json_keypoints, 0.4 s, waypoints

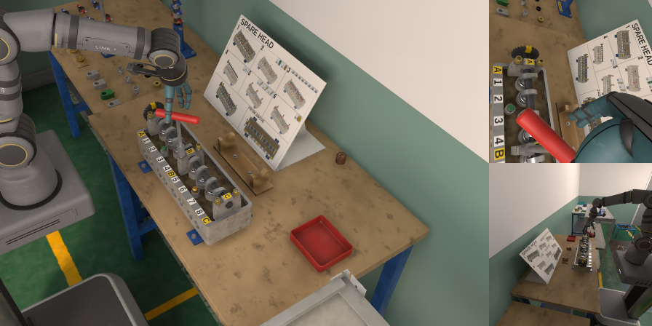R 420 -99 300, -22 -18 -96, 74 60 -28, 81, tips 12 -9 104, 18 87 105, 4 88 105. Base. Camera 29 -981 1101, 39 58 -72, 84 -54 2
{"arm": {"points": [446.2, -76.9, 414.9, 382.7, -129.0, 314.0, 457.7, -68.2, 285.6], "thumb": [12.3, -8.7, 103.8], "index": [17.9, 86.9, 105.0], "middle": [3.7, 87.9, 105.1]}, "base": [0.0, 0.0, 0.000]}

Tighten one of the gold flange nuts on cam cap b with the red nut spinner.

{"arm": {"points": [458.8, -96.6, 414.9, 392.0, -154.6, 319.5, 463.4, -92.9, 284.9], "thumb": [12.4, -8.7, 103.8], "index": [17.8, 87.1, 105.0], "middle": [3.7, 87.2, 105.8]}}
